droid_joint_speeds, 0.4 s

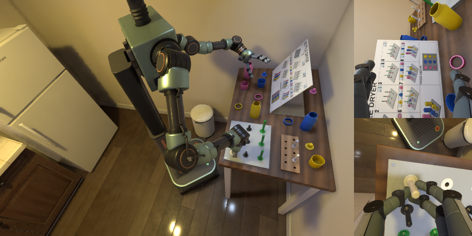R joints -37 45 108 48 -62 -50, 240 -377 60, 3 17 -98, 51 85 16, 0, tips 0 -10 145, 12 12 146, -12 -1 142. L joints 41 -7 36 62 -70 -79, 640 -38 215, 16 -88 -44, -35 36 -86, 126, tips 0 75 145, 12 -74 147, -12 -74 147. Torso joints 941. Base. Camera -36 -754 994, 7 63 -77, 90 -37 -23

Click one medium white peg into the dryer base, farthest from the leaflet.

[0.00, 0.00, 0.00, 0.00, 0.00, 0.00, 0.84, 0.000, -0.033, 0.003, 0.000, 0.030, 0.001, 0.000, 0.045, 0.008, 0.00, 0.00, 0.00, 0.00, 0.00, 0.00, 0.00, 0.000, 0.000, 0.000, 0.000, 0.000, 0.000, 0.000, 0.000, 0.000, 0.000, 0.000, 0.000, 0.000]
